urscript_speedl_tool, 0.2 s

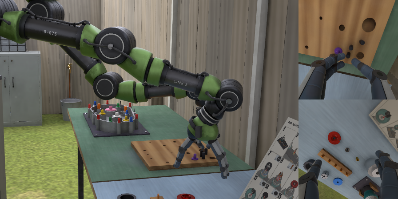R 161 434 1144, 0 100 -1, 90 0 -44, 126, tips 0 -75 146, 12 74 147, -12 74 147. L 230 492 1546, -9 100 -2, 93 9 35, 15, tips 0 17 145, 12 -15 147, -12 -16 147. Base. Camera 567, 1 20 98, 100 -3 0

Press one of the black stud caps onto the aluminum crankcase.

speedl(in_tool([0.000, 0.000, 0.000, 0.00, 0.00, 0.00]), a=5) # right
rq_move(0) # right
set_thumb([0.000, 0.000, 0.000]) # right
set_index([0.000, 0.000, 0.000]) # right
set_middle([0.000, 0.000, 0.000]) # right
speedl(in_tool([0.002, -0.001, 0.010, 0.00, 0.00, 0.00]), a=5) # left
rq_move(226) # left
set_thumb([0.000, 0.000, 0.000]) # left
set_index([0.000, 0.000, 0.000]) # left
set_middle([0.000, 0.000, 0.000]) # left
set_base([0.000, 0.000, 0.00])
